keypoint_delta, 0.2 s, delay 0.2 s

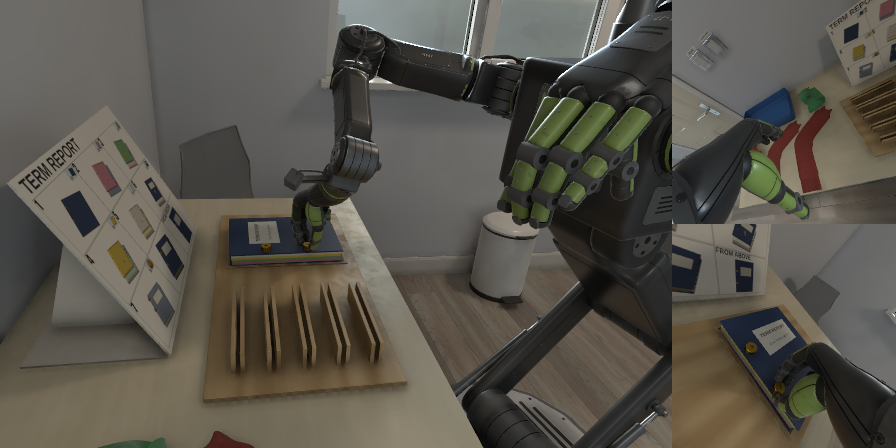R -28 417 799, -1 100 0, -55 0 83, 14, tips 15 32 124, 24 61 125, 6 61 125, -10 40 65, -21 40 58. L 196 125 347, 0 100 0, 92 0 39, 96, tips 15 12 123, 21 -106 124, 4 -106 125, -13 -107 122, -28 -104 102. Base. Camera 466, 3 43 90, 100 -6 0

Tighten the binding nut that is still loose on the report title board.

R501499501492500509507500486t502522492i499490497m499490496r500500498l501500498 L501500500499500500499500500 B500500500
